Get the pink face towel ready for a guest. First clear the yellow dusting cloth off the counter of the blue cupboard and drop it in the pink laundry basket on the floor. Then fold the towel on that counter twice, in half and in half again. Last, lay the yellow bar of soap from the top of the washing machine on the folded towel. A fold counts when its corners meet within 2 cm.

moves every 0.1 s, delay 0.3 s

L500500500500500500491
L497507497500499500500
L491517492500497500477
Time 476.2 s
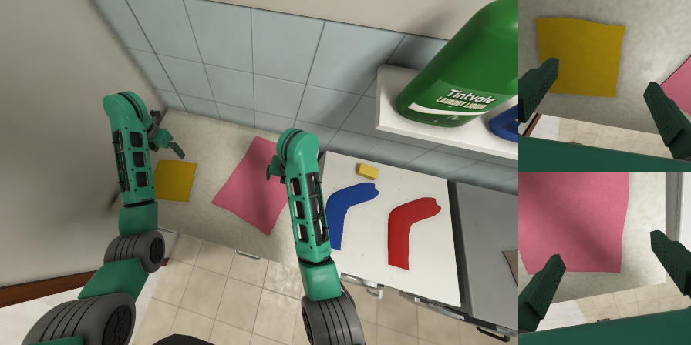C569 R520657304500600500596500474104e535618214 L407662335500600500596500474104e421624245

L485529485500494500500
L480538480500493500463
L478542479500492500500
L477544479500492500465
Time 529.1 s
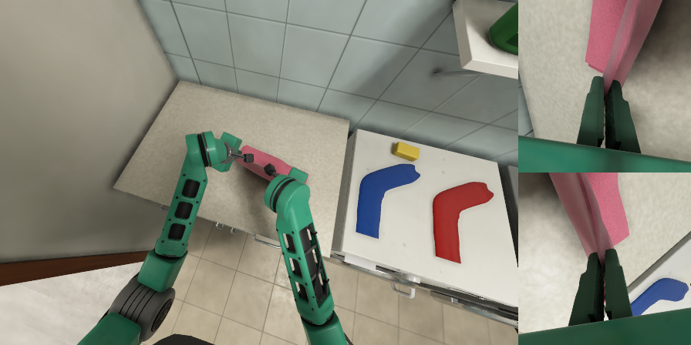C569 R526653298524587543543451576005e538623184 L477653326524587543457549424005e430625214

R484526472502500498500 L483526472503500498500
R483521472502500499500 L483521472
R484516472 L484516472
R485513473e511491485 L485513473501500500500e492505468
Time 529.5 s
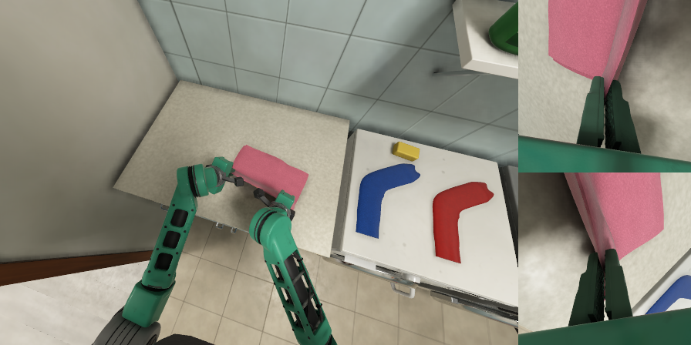C569 R519665286527584547541446573005e543626172 L471665314527584547458554427005e424627196

R486511476e510489489 L486510476e493511473
R492506485e506495494 L492505486
R497501495
L499500501
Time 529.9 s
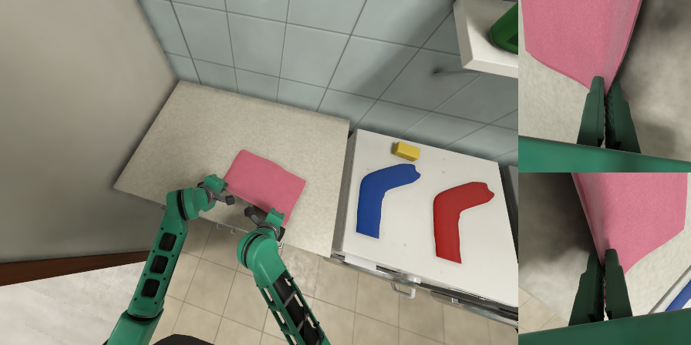C569 R512670275527584548541445573005e547622166 L464670302527583548459555427005e420627182

hold
hold
hold
R500500500500500500527 L500500501500500500527
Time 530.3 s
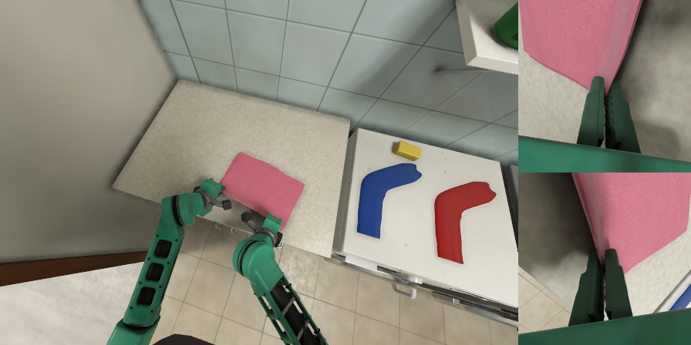C569 R512669274527584548541445573005e548621165 L463670301527584548459555427005e420627180

hold
hold
hold
hold
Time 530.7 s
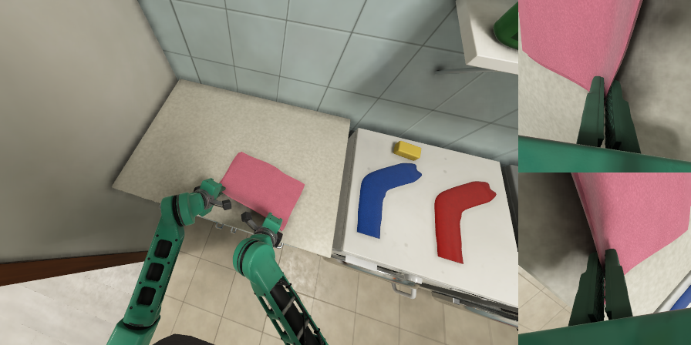C569 R512670274526584548541446573005e548621165 L463670301527584548459555427007e420627181

hold
hold
hold
hold
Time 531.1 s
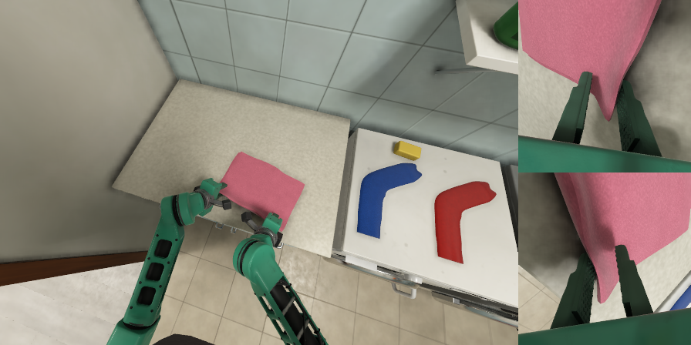C569 R512670274527584548541445573032e548621165 L463670301527584548459555427032e420627181

hold
R500500500500500500504 L500500500500500500504
R498491496499500500500 L498491495499500501500
R494478490498500501512 L494478489497500502512
R491469491496497502500 L494470485495497501500
R491469497493492501511 L496469485493491500517
R494476509492487500500 L502475488493486499500
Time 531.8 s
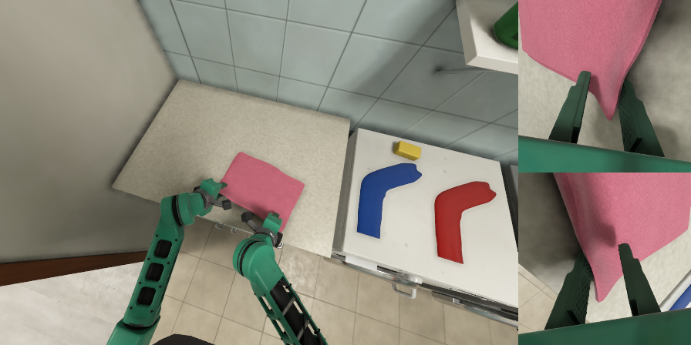C569 R511667272526584547541446573035e548621165 L463667300526584547458554427032e420626180

R496486518492483499506 L507485494493484499510
R498493522493482499500 L510493496493483498500
R499494523494482499507 L510495497493482498507
R499494523494482499500 L510495497494482498500
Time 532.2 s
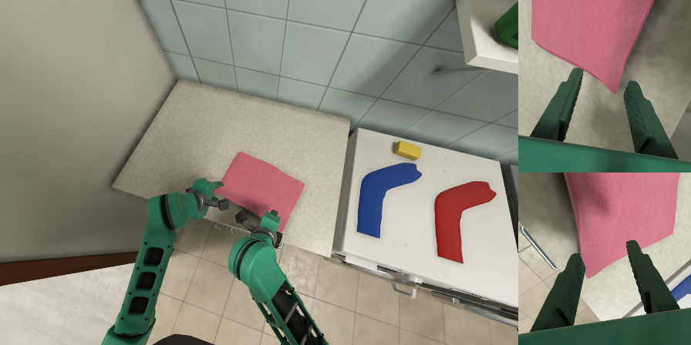C569 R508656273520589542531454583051e545618169 L462656294520588543469547417050e419625182

R499494523493482499507 L510495497494482497507
R499495523493482499500 L511494496493482497500
R499494523494482499506 L511494496493482497506
R500495523494482499500 L511495497493483498500
